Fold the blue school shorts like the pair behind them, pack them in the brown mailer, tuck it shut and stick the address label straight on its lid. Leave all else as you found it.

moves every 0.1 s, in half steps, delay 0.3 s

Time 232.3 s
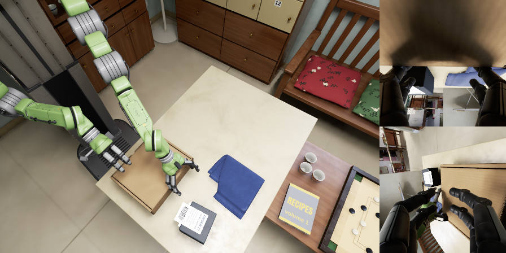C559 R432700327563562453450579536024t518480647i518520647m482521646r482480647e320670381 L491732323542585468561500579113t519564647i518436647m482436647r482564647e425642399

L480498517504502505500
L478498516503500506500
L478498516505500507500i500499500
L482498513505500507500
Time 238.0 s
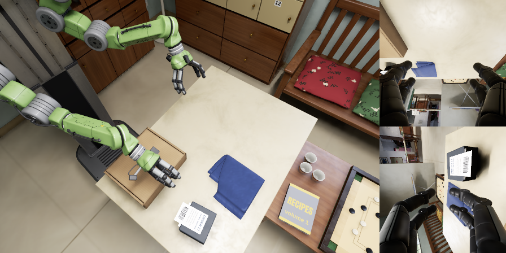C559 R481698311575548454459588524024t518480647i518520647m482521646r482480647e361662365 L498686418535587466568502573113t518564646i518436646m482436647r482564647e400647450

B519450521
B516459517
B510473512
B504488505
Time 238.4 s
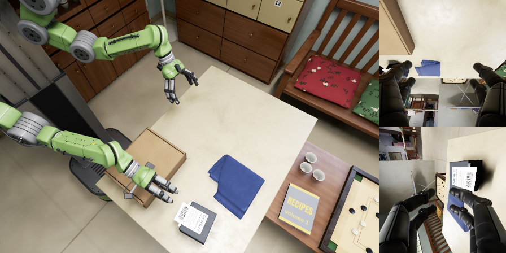C559 R479698295578548459458588523024t518480647i518520647m482521646r482480647e357662346 L490685404537587469564500577113t518564646i518436646m482436647r482564647e391647433

hold
hold
hold
hold
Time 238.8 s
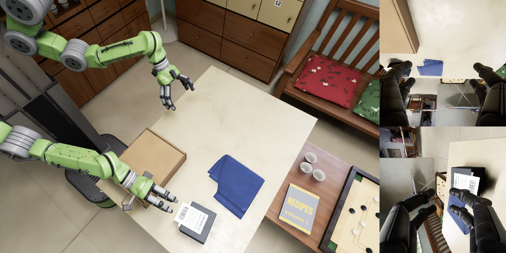C559 R480698290579548461457588521024t518480647i518520647m482521646r482480647e355662335 L487685398538587470562501579113t518564646i518436646m482436647r482564647e386647423

R496502491
hold
hold
hold
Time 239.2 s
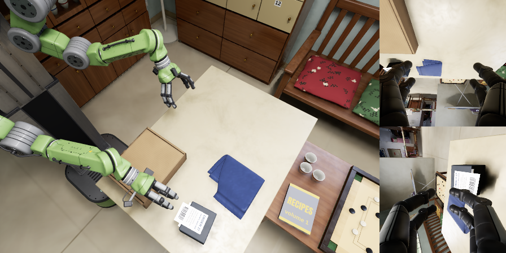C559 R480698292579548461457588521024t518480647i518520647m482521646r482480647e355662335 L487686400538587469562501579113t518564646i518436646m482436647r482564647e386647423

hold
hold
R498502499 L498502499
R497516496e503516499 L497514496e503516499
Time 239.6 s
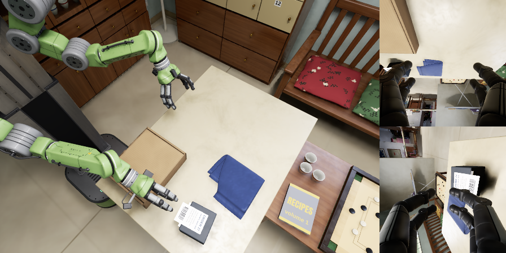C559 R480698291579548461457588521024t518480647i518520647m482521646r482480647e355662335 L487686399538587469562501579113t518564646i518436646m482436647r482564647e386647423

R496532498e501534498 L496532498e503534499
R496548500e500544500 L496548500e500546500
R497550501e503542499 L497550501e500546500
R497546501e503542499 L497546501e500544500
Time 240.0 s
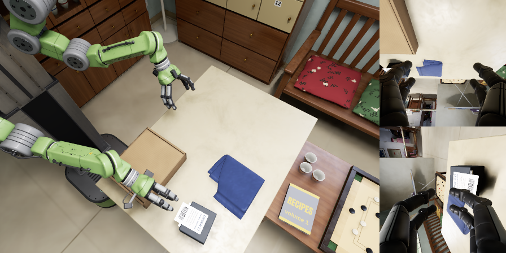C559 R480701291579548461457588521024t518480647i518520647m482521646r482480647e356663335 L487688400538587469562501579113t518564646i518436646m482436647r482564647e386648423

R498540499e503542499 L497542501e503544499
R498540499e503542499 L497542501e503544499
R498534499e503542499 L496534498e503542499
R497518501e500534500 L496518498e503530499
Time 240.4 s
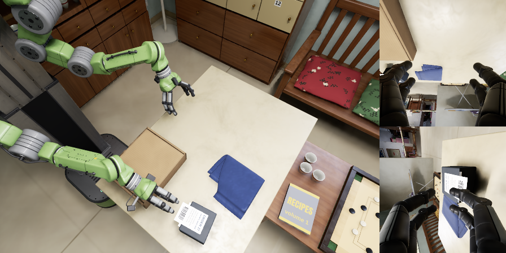C559 R480711291579548461457588521024t518480647i518520647m482521646r482480647e355672335 L487698400538587469562501579113t518564646i518436646m482436647r482564647e386657423

hold
R497498501 L497498501
hold
hold
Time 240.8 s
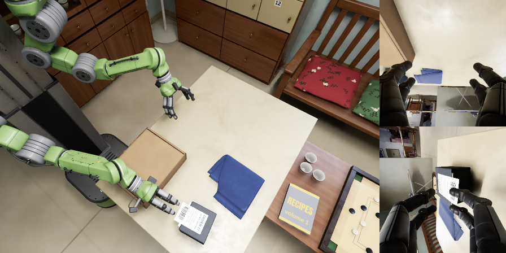C559 R480717291579548461457588521024t518480647i518520647m482521646r482480647e355681335 L487705400538587469562501579113t518564646i518436646m482436647r482564647e386666423

hold
R497504501
R499508502
R500514504
R502520505
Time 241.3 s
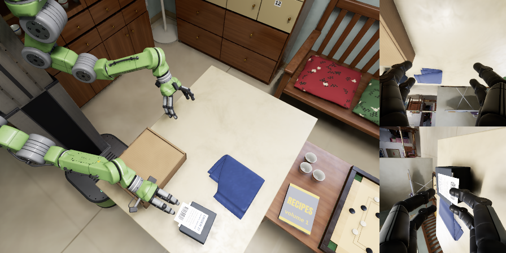C559 R480717291579548461457588521024t518480647i518520647m482521646r482480647e355681335 L487705400538587469562501579113t518564646i518436646m482436647r482564647e386666423

R502524505499498497500
R503522504
R500524500
R501520498
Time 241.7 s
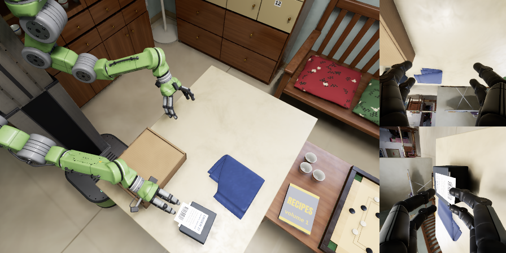C559 R480720292579548461457588521024t518480647i518520647m482521646r482480647e356681335 L487705400538587469562501579113t518564646i518436646m482436647r482564647e386666423

R502524496498500499500
R507520495497500496500
R511518492
R512512490
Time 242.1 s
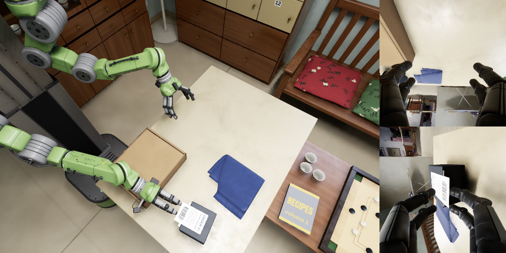C559 R481725293580547462458588520024t518480647i518520647m482521646r482480647e357681335 L487705400538587469562501579113t518564646i518436646m482436647r482564647e386666423

R514508491
R515504492
R513500493
R507498495
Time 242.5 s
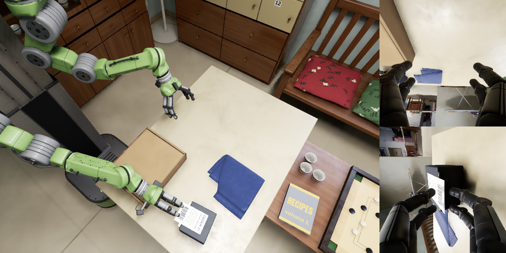C559 R484729291580545461459589519024t518480647i518520647m482521646r482480647e361679334 L487705400538587469562501579113t518564646i518436646m482436647r482564647e386666423

hold
hold
hold
hold
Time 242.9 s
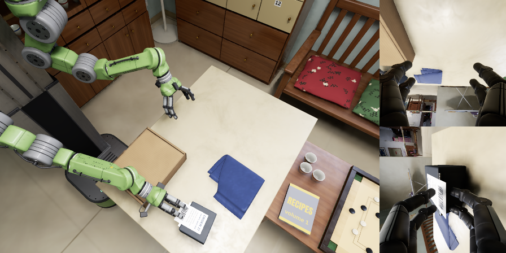C559 R487730290580545461459589519024t518480647i518520647m482521646r482480647e365677332 L487705400538587469562501579113t518564646i518436646m482436647r482564647e386666423

Rt500503500i500497500m500498500r500503500
Rt500505500i500495500m500496500r500505500
R497496501t500505500i500495500m500495500r500505500
Rt500505500i500495500m500495500r500505500
Rt500505500i500495500m500495500r500505500
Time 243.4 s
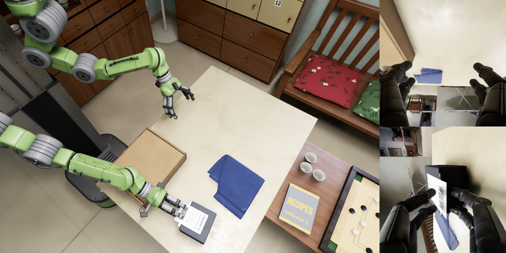C559 R487730290580545461459589519022t518481647i518519647m482520646r482481647e365677332 L487705400538587469562501579113t518564646i518436646m482436647r482564647e386666423

R498496499t500505500i500495500m500495500r500505500
Rt500505500i500495500m500495500r500505500
Rt500505500i500495500m500495500r500505500
Rt500505500i500495500m500495500r500505500
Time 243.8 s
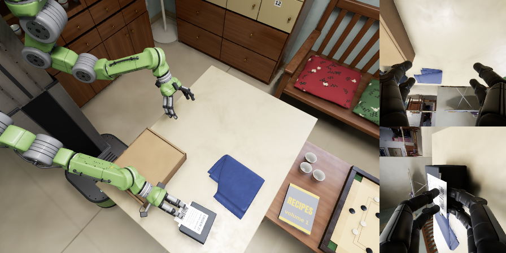C559 R487730290580545461459589519009t518488647i518513647m482514646r482487647e365677332 L487705400538587469562501579113t518564646i518436646m482436647r482564647e386666423

Rt500504500i500495500m500495500r500505500
Rt500501499i500498499m500497499r500502499
Rt500505497i500492496m500494497r500506497
Rt500509495i500487493m500489494r500512494
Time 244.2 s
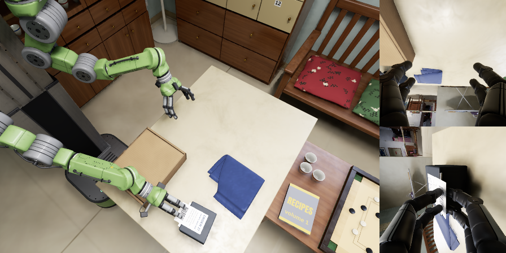C559 R487730290580545461459589519000t518493647i518508647m482509647r482492647e365676332 L487705400538587469562501579113t518564646i518436646m482436647r482564647e386666423

R496498500t500512494i500485492m500486493r500515492
R496496500t500511495i500486493m500487494
R496494500r500514493
R496490500
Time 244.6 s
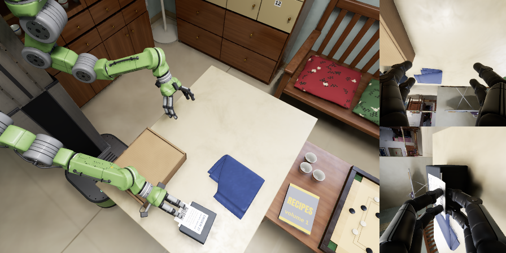C559 R487729289580545461459589519000t518494646i518507646m482507646r482494646e366676332 L487705400538587469562501579113t518564646i518436646m482436647r482564647e386666423

R496488500
R496488500
R498486499
R498484499
